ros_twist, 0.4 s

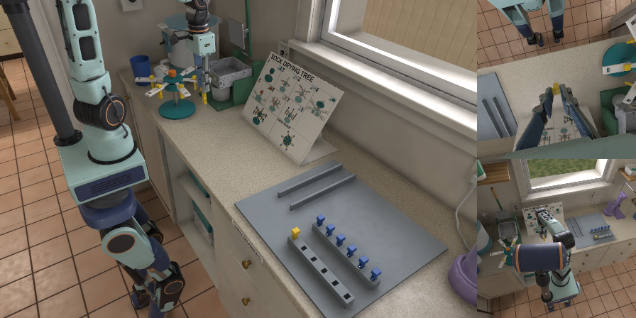R 378 54 270, 0 0 -100, -6 100 0, 19. Base. Camera -48 -913 793, 39 67 -63, 86 -51 0

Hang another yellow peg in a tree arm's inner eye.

twist: {linear: {x: 0.005, y: 0.137, z: 0.011}, angular: {x: 0.00, y: 0.01, z: 0.67}}
gripper: {position: 0.000}
cmd_vel: {linear: {x: 0.000, y: 0.000}, angular: {z: 0.000}}
